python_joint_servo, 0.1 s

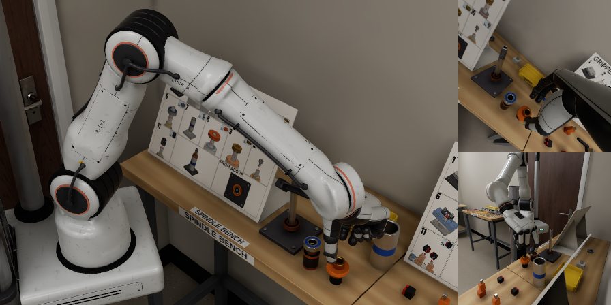R joints 35 18 110 32 60 -118, 555 -179 107, -2 3 -100, 80 59 0, 52, tips 21 30 177, 33 103 178, 9 103 178, -14 58 93, -30 55 84. Torso joints 579. Base. Camera 23 -1036 1078, 25 76 -60, 95 -31 1
arm.servo_j([0.609, 0.316, 1.928, 0.564, 1.039, -2.061])
arm.gripper.move(0.052)
arm.move_thumb(0.021, 0.030, 0.177)
arm.move_index(0.033, 0.103, 0.178)
arm.move_middle(0.009, 0.103, 0.178)
arm.move_ring(-0.014, 0.058, 0.093)
arm.move_little(-0.030, 0.055, 0.084)
torso.move(0.579)
base.move(0.000, 0.000, 0.000)

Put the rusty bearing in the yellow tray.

arm.servo_j([0.596, 0.286, 1.889, 0.497, 1.146, -1.988])
arm.move_thumb(0.021, 0.029, 0.177)
arm.move_index(0.033, 0.104, 0.178)
